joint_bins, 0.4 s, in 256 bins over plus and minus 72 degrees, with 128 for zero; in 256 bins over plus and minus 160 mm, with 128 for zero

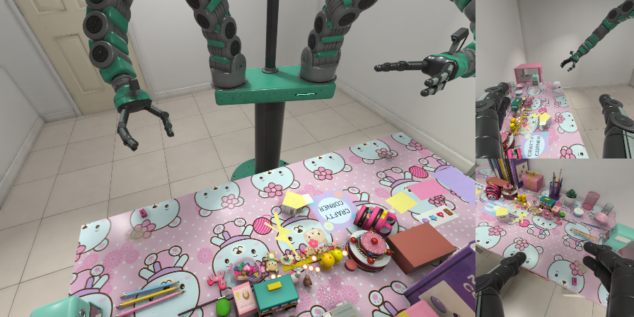R joints 40 9 2 27 64 17 -43, 638 -407 247, 65 43 -62, 65 -73 18, 83, tips 0 -51 145, 12 50 147, -12 50 147. L joints 11 11 28 21 31 31 -36, 594 229 352, 21 -97 -7, -97 -21 -9, 126, tips 0 75 145, 12 -74 147, -12 -74 147. Camera 1122 -172 604, -73 -2 -68, 3 100 -5

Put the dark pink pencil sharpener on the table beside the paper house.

131 134 117 123 123 127 134 121 128 135 128 128 121 128 128 121 128 128 128 128 128 128 128 128 255 128 128 128 128 128 128 128 128 128
